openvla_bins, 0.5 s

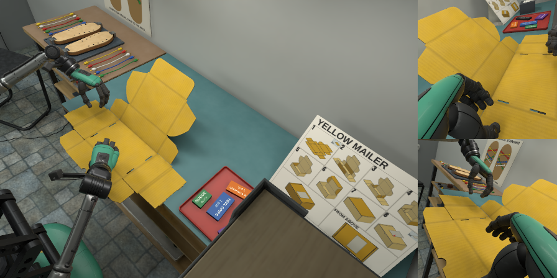R -363 71 896, -35 26 90, 9 -95 31, 83, tips 15 -2 124, 21 96 125, 4 96 125, -13 97 122, -27 95 107. L -435 -134 1039, 4 87 48, -100 4 2, 29, tips 15 -24 124, 21 -68 125, 4 -69 125, -12 -72 122, -27 -74 110. Base. Camera 826, 10 -64 -76

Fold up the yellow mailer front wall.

115 140 111 183 108 125 223 128 128 128 128 128 128 128 128 128 128 128 128 128 128 128 148 155 121 175 144 173 66 128 127 128 128 128 128 128 130 128 128 130 128 128 130 128 128 128 128
